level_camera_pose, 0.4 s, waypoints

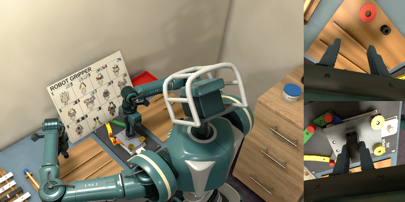R -56 1300 1097, 2 99 -12, 67 -10 -74, 19. L -345 1278 913, 0 100 0, 30 0 95, 52. Base. Camera 1386, 2 71 70, 100 -3 0
R486825524502599488567490426019 L414819478500600500530500595052 B500500500

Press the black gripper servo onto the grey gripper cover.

R486827525502599488567490426010
